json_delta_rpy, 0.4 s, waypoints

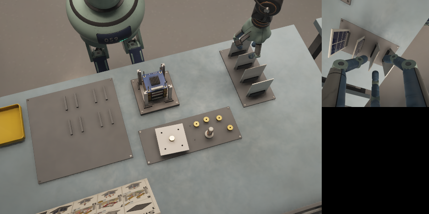R 372 435 131, 0 -1 -100, -99 10 0, 42, tips 0 -29 146, 26 15 146, -25 14 146. Base. Camera 934 -64 1136, -39 12 -91, 29 96 0

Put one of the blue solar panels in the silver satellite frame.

{"arm": {"position": {"x": 0.7, "y": 11.1, "z": -4.2}, "rotation": {"roll": 0.6, "pitch": 0.0, "yaw": 5.4}, "thumb": {"thumb_x": 0.0, "thumb_y": 0.7, "thumb_z": 0.0}, "index": {"index_x": 0.1, "index_y": -0.1, "index_z": 0.0}, "middle": {"middle_x": 0.1, "middle_y": -0.1, "middle_z": 0.0}}, "base": {"forward": -0.1, "left": 0.1, "turn_left": 0.0}}
